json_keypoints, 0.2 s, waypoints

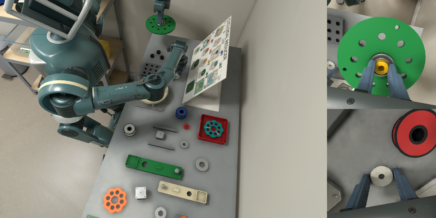R 491 101 12, 0 0 -100, 73 68 0, 44. L 416 333 205, 0 0 -100, 33 94 -1, 23. Base. Camera 330 -622 883, 7 50 -86, 100 -8 3
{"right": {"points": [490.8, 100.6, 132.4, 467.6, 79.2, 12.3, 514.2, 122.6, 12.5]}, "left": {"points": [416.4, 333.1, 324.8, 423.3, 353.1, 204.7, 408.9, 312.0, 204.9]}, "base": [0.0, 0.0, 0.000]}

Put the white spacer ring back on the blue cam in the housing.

{"right": {"points": [490.7, 100.5, 132.4, 471.2, 82.5, 12.3, 510.6, 119.2, 12.5]}, "left": {"points": [416.1, 332.9, 325.7, 421.5, 348.5, 205.6, 410.2, 316.2, 205.8]}, "base": [-0.1, -0.1, 0.000]}
